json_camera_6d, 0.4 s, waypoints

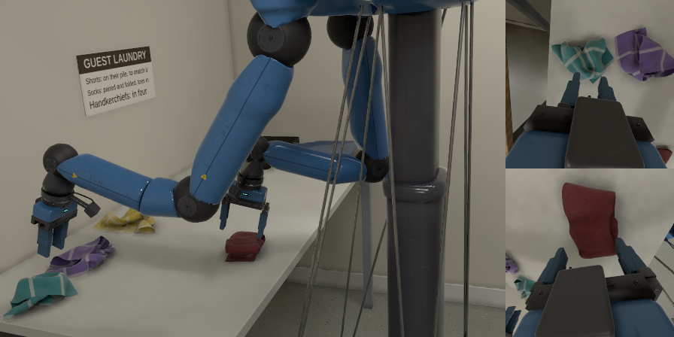R -29 160 1424, -16 94 31, 96 22 -16, 93. L -470 182 1243, -24 89 38, 38 -27 88, 36. Base. Camera 601, -8 -96 -27
{"right": {"position": [-0.029, 0.160, 1.424], "rotation": [0.218, -0.277, 0.936, 0.963, 0.215, -0.161], "gripper": 0.093}, "left": {"position": [-0.470, 0.182, 1.243], "rotation": [-0.892, -0.359, 0.274, 0.381, -0.273, 0.883], "gripper": 0.036}, "base": [0.000, 0.000, 0.000]}

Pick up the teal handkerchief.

{"right": {"position": [-0.029, 0.160, 1.424], "rotation": [0.218, -0.277, 0.936, 0.966, 0.199, -0.166], "gripper": 0.093}, "left": {"position": [-0.465, 0.187, 1.246], "rotation": [-0.848, -0.363, 0.387, 0.487, -0.242, 0.839], "gripper": 0.039}, "base": [0.000, 0.000, 0.000]}
